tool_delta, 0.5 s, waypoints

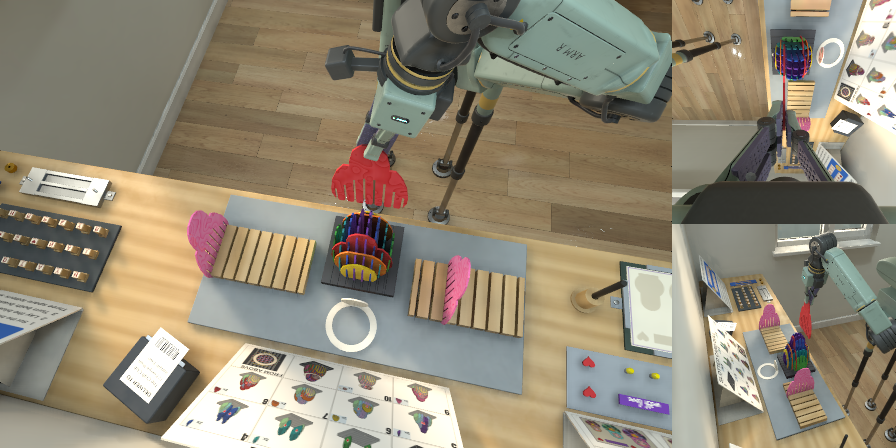R 25 442 291, -23 97 5, -20 0 -98, 2. Camera 1650, -5 92 38, 100 6 0

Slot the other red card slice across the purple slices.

R503504509499499500498
